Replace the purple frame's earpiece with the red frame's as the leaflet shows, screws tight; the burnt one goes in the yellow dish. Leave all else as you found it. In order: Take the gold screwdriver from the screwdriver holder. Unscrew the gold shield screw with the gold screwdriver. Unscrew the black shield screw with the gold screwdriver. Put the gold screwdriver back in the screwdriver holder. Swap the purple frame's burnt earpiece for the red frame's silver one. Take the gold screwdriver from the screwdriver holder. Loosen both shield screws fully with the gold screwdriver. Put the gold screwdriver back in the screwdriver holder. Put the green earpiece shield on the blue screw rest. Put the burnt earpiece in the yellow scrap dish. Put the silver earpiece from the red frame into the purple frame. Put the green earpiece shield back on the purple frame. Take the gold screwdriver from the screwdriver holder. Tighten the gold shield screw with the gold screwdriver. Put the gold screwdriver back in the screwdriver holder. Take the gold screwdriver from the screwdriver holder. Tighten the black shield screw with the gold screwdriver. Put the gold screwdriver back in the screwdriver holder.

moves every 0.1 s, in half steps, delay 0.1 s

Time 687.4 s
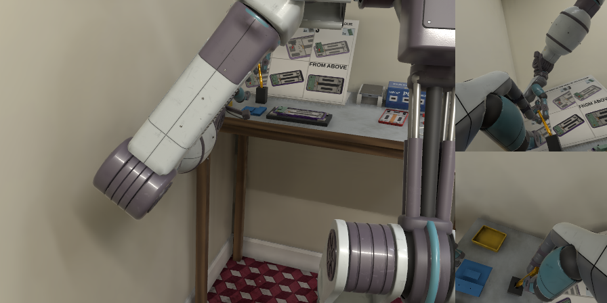C523 R530587645513594469413526542000t522546652i524572654m509555585e612500567 L517593606545536582504591458013t522465654i523418655m509446592e461597444

Rm500501497
hold
Rt501506499i501495499
R500498500t501510497i501491497
R500496500t501511497i501490497m500500499e506506502
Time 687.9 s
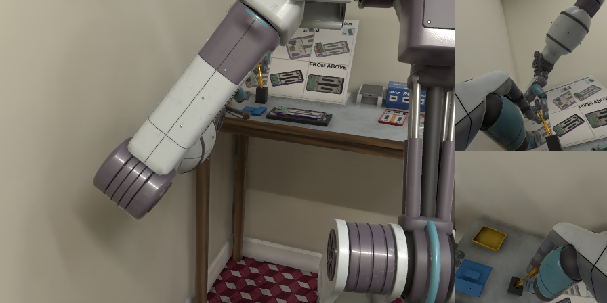C523 R530587645513594469413526542000t522547653i525572654m509556581e612500567 L517593606545536582504591458013t522465654i523418655m509446592e461597444

R499492502i501489497m500500498
R499488504
R498482506t502510497e498504499
R497480505
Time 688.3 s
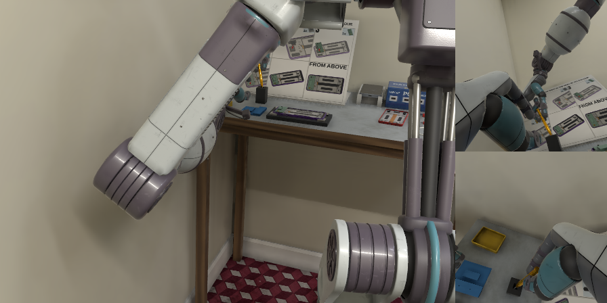C523 R530585645513594469413526542000t521547653i524571655m509556579e612501567 L517593606545536582504591458013t522465654i523418655m509446592e461597444

R495476507e496508499
R494472508502498501500
R497476508502496501500e496508499
R499478504502494501500
